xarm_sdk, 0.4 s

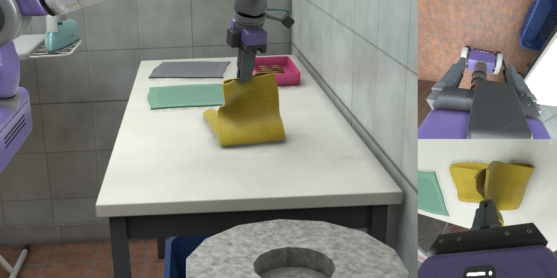R 338 -635 919, 22 8 -97, -92 -32 -24, 5. L 429 -13 1016, 0 0 -100, 0 -100 0, 94. Camera -1184 -518 1268, 95 -2 -31, -3 -100 -3
right.set_servo_cartesian([338.2, -635.0, 918.9, -166.2, 0.3, -70.5])
right.set_gripper_position(44)
left.set_servo_cartesian([429.4, -12.9, 1015.6, 180.0, -0.1, 0.0])
left.set_gripper_position(850)

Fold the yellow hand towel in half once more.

right.set_servo_cartesian([415.7, -624.9, 878.1, -166.0, -0.3, -69.6])
right.set_gripper_position(0)
left.set_servo_cartesian([429.4, -12.7, 1015.4, 180.0, 0.0, 0.0])
